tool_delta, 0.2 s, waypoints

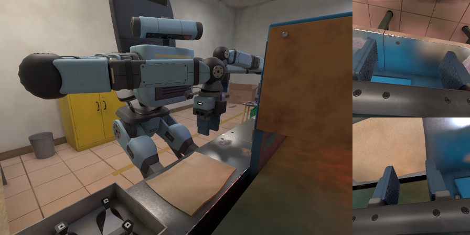R 100 187 504, 0 100 0, 70 0 71, 42. L 215 120 866, 0 100 0, 68 0 73, 94. Camera 1060, 0 29 96, 100 1 0

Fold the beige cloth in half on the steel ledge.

R500500520 L500500519
